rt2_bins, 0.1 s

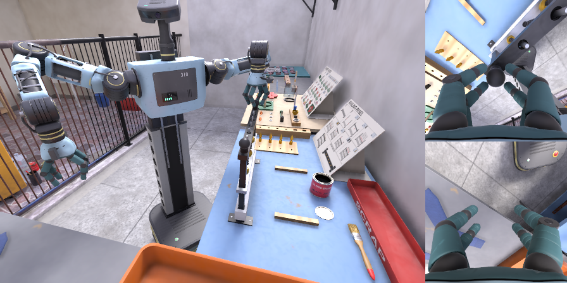R 271 -458 222, 0 0 -100, 18 98 0, 59, tips 19 -38 131, 19 37 131, -19 37 131, -19 -37 131. L 292 302 327, 0 0 -100, -6 -100 0, 28, tips 19 22 131, 19 -22 131, -19 -22 131, -19 22 131. Base. Camera 970 -341 618, -76 45 -47, 53 85 -3

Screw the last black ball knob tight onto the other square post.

0 128 128 128 128 128 128 120 128 128 128 128 128 128 128 128 128 128 128 128 128 128 128 128 128 171 190 128 128 128 128 128 128 128 128 128 128 128 128 128 128 128
